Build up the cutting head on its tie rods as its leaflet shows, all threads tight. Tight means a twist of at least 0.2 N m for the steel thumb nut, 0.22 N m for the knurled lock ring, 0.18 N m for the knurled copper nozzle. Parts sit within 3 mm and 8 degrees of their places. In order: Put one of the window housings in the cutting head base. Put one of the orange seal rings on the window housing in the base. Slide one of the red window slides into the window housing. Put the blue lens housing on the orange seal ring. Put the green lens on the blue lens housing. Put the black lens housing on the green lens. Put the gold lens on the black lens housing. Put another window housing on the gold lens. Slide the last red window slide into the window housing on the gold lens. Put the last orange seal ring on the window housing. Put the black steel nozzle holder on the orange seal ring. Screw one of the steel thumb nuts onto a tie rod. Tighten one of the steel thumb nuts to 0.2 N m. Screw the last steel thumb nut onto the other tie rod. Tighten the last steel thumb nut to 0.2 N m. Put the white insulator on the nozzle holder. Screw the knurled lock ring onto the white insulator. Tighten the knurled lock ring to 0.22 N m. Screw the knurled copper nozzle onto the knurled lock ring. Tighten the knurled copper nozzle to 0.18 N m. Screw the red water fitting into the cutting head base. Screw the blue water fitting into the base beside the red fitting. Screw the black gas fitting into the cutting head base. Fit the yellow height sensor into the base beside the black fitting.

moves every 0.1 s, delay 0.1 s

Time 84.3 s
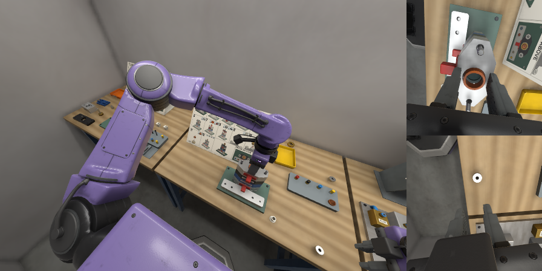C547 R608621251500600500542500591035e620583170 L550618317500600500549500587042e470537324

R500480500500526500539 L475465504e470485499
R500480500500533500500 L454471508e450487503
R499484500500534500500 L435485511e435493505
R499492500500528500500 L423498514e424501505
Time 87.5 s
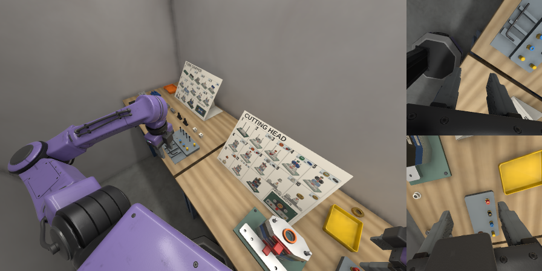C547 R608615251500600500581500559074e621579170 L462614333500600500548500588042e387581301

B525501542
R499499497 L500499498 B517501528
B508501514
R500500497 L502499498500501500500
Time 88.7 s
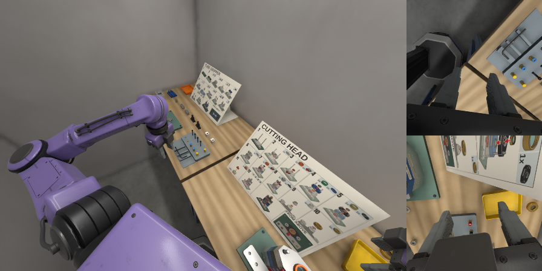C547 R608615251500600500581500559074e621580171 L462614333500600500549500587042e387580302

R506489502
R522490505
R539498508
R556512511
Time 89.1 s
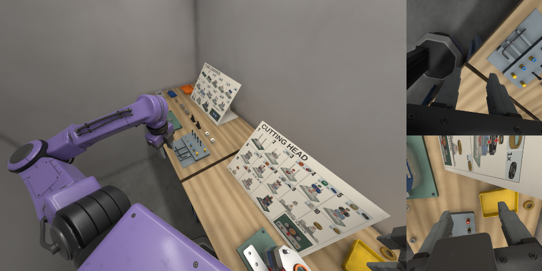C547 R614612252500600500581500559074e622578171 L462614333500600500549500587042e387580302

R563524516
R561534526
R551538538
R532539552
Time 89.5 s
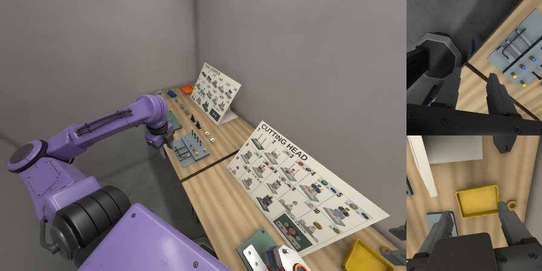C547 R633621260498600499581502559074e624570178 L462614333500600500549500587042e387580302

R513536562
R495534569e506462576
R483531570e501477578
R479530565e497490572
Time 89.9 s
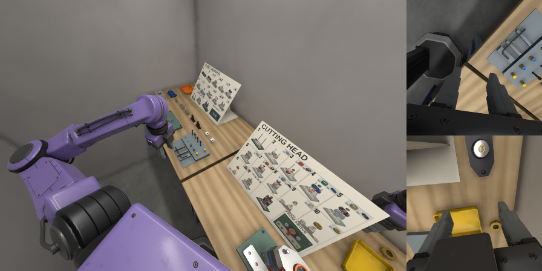C547 R635633281500600499581501559074e627555202 L462614333500600500549500587042e387580302

R480529555e495499561
R486526538
R491522521
R496514508
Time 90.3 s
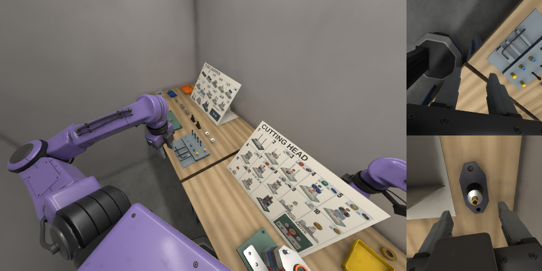C547 R630642296500600499581501559074e625555219 L462615333500600500549500587042e387580302

hold
hold
hold
hold
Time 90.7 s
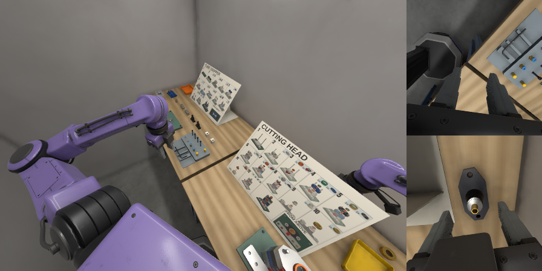C547 R630644297500600500581500559074e625556220 L462615333500600500549500587042e387580302

R500505501
R500511501
R500521501
R500528501
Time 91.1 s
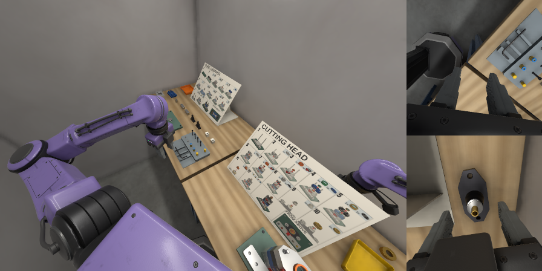C547 R630647297500600500581500559074e625557221 L462615333500600500549500587042e387580302

R500534500
R500534500
R500529500e501515506
R500520500
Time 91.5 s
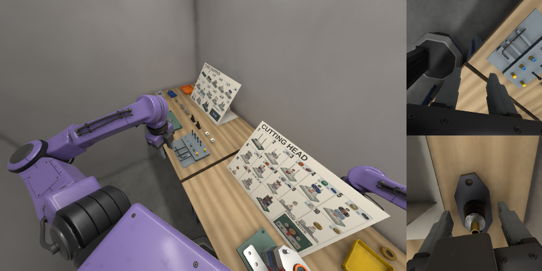C547 R630658297500600500581500559074e625561225 L462615333500600500549500587042e387580302

R500511500
hold
R500501500
R500500500500500500470
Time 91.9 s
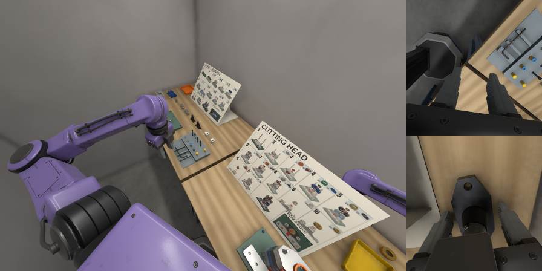C547 R630661297500600500581500559074e625563225 L462615333500600500549500587042e387580302

hold
hold
hold
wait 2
R500494500
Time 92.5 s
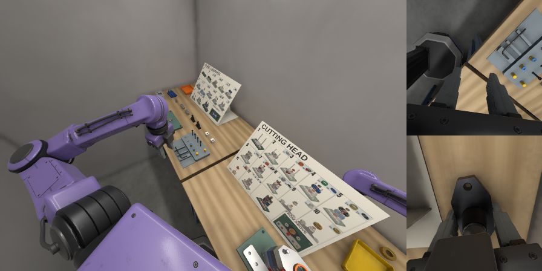C547 R630661297500600500581500559056e625563225 L462615333500600500549500587042e387580302

R500485500
R500469501500498500500
R499453500500497500500
R499436500500496499500
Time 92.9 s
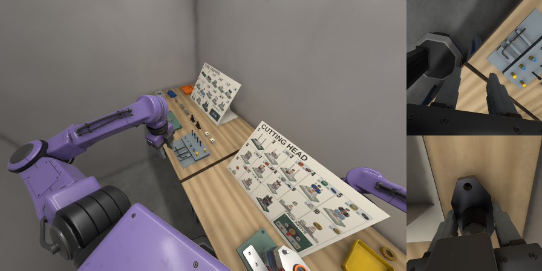C547 R630653297500600500580500560056e625559222 L462615333500600500549500587042e387580302

R499426500500495500500e498474480
R499420500500494500500e497475481
R498420500500494500500
R495420501500494500500
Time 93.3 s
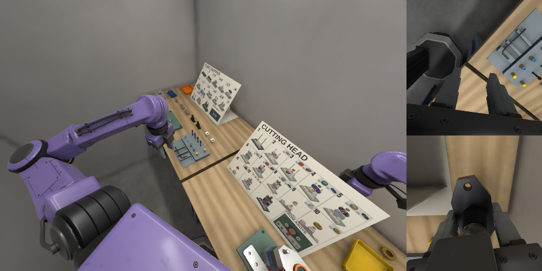C547 R630629297500600500576500565056e624551216 L462615333500600500549500587042e387580302

R491420501500494500500
R484421502499494500500e488473496
R476423503499493500500
R464431504500492500500
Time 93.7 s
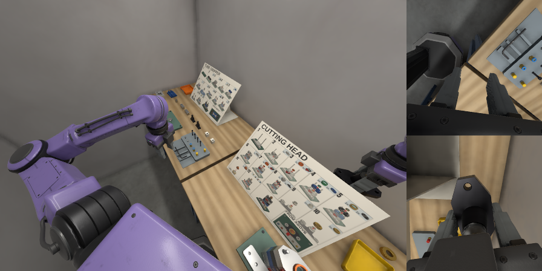C547 R625603297500600500571500570056e621541214 L462614333500600500549500587042e387580302

R452440505500491500500
R439456507500491500500
R430472508500491500500e483477513
R425491508500491500500e485483517
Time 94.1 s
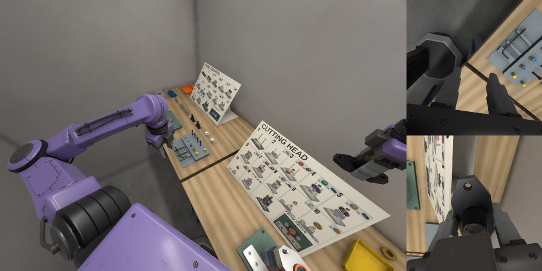C547 R608586300500600500564500577056e614532216 L462614333500600500549500587042e387580302

R423504509500492500500e485487520
R424515508500494501500e483489525
R424520508500495501500e481490529
R425523508500495501500e479491532
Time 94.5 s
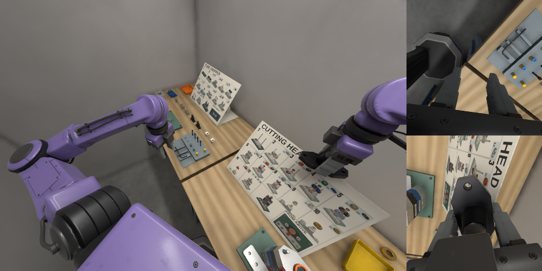C547 R582590303500600500557500582056e609528223 L462614333500600500549500587042e387580302

R426526508500495500500e477493535
R434528507500495500500
R445530505500494500500
R463526503501494501500
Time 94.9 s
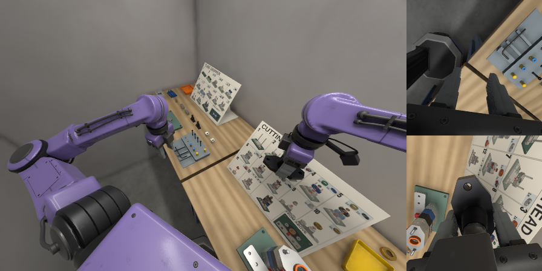C547 R560599305501600500552500585056e602526235 L462614333500600500549500587042e387580302

R479521501501495501500
R491512500
hold
hold
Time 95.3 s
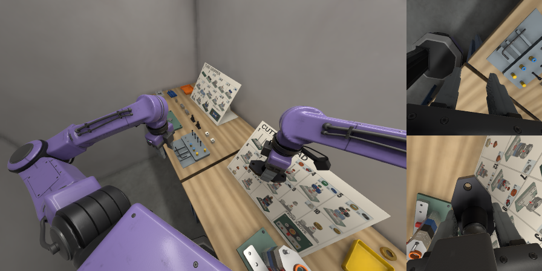C547 R554605306500600500549500587056e600527239 L462614333500600500549500587042e387580302

hold
hold
B498500497
B493500487
B486500472
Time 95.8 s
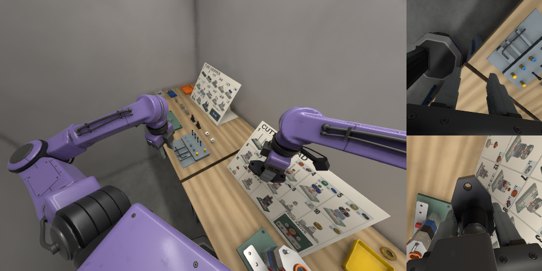C547 R554605306500600500549500587056e600527237 L462615333500600500549500587042e387580302

L500499498 B479501456
R501497496 L501498497 B472501443
B466502433
B462502427
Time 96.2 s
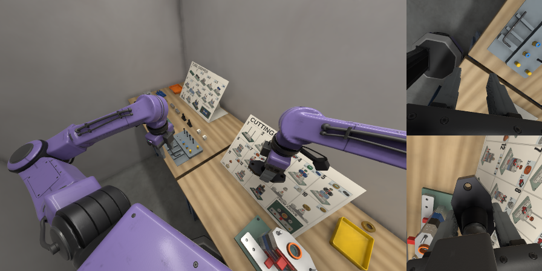C547 R554605306500600500548500587056e599527234 L463614333500600500549500587042e388580303

B461503421
R499498499 B461503421
L500500500 B462503423
B464502431
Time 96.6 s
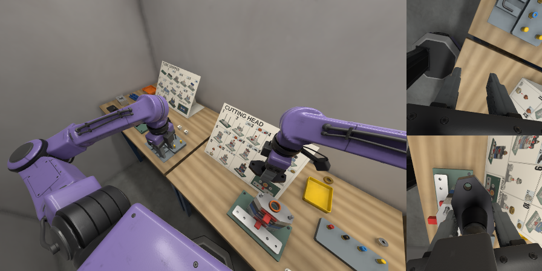C547 R555605306500600500548500587056e600527234 L463614333500600500549500587042e388580304

B468502439
B474501450
B482501463
R499499502 L499501501 B490501479
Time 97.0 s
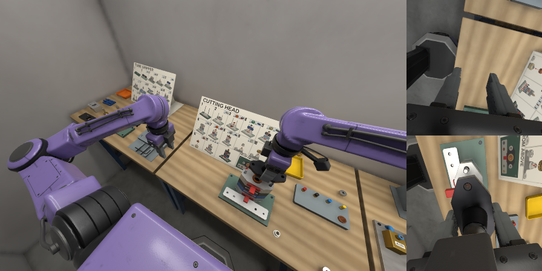C547 R555605306500600501548499587056e600527238 L463614333500600500549500587042e388579304

hold
R499499503 L498501502
hold
hold
